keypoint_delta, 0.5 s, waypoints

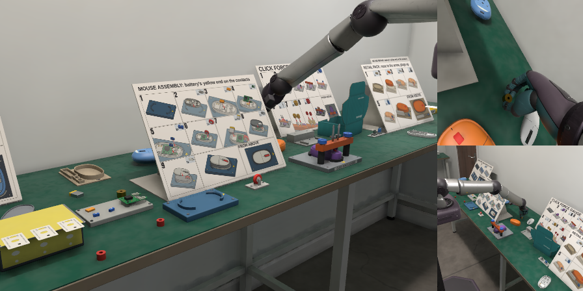R 98 371 1391, 0 100 0, -98 0 20, 15, tips 15 31 125, 24 60 126, 6 61 125, -10 40 65, -21 39 59. Base. Camera 1187, 0 27 96, 100 -1 0

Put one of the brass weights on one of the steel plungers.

R511449494484501501512501496t501511497i499494498m500497498r500500495l501500495 B500500500
